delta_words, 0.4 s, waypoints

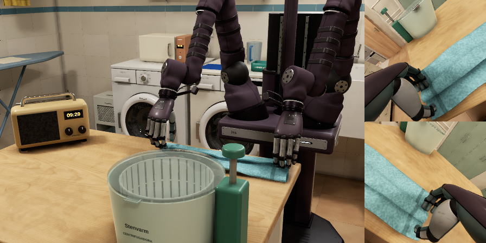R -59 477 1255, 4 99 9, -42 10 -90, 44, tips 15 13 139, 21 71 140, 4 71 140, -12 72 136, -27 75 121. L 298 479 1091, 4 100 9, 42 -10 90, 44, tips 15 -12 139, 21 -71 140, 4 -71 140, -12 -72 136, -27 -75 121. Camera 508, -1 31 95, 100 2 0

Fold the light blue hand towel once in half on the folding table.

R right 15 up 14 away 36 tipaway 3 tipright 1 open 1t500500500m500500500r500500500 L right 18 up 15 away 35 tipaway 3 tipright 2 close 1t500499500i500500500m500500500r500500500l500501500
